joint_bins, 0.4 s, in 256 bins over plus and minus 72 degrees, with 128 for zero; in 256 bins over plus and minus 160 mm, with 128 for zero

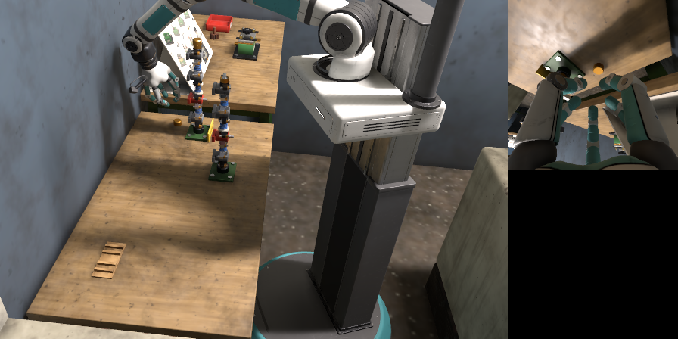R joints 45 73 59 -23 61 82, 445 -504 125, -37 -11 -92, -35 -91 24, 42, tips 0 -29 146, 28 -9 147, 17 23 147, -18 24 147, -28 -9 146. Torso joints 852. Base. Camera 618 1004 937, -26 -76 -60, -96 28 6

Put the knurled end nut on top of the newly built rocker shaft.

128 140 117 125 131 155 69 128 128 128 128 128 128 128 128 128 128 128 128 128 128 128 128 128 128 128
